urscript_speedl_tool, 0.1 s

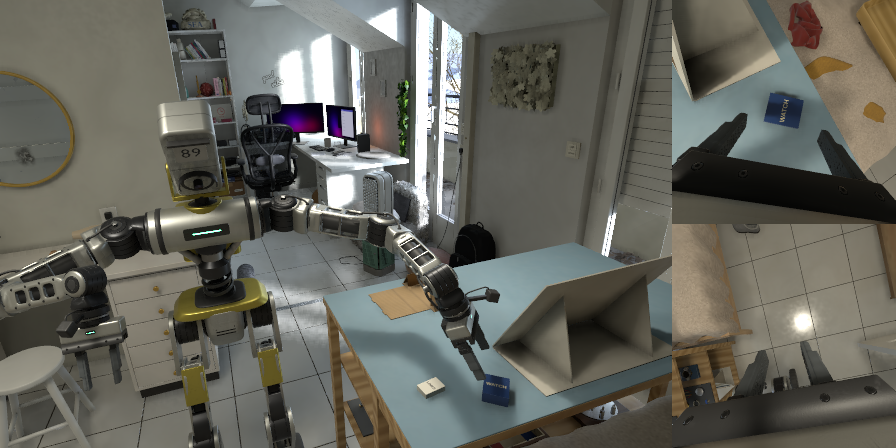R -517 575 690, 9 95 -31, -96 0 -29, 45. L 293 633 772, 43 89 -18, -38 0 -92, 98. Base. Camera 724, -2 35 94, 100 6 0

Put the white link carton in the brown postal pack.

speedl(in_tool([0.000, 0.000, 0.000, 0.00, 0.00, 0.00]), a=5) # right
rq_move(150) # right
speedl(in_tool([-0.003, 0.003, 0.083, 0.00, 0.00, 0.00]), a=5) # left
rq_move(27) # left
set_base([0.000, 0.000, 0.00])
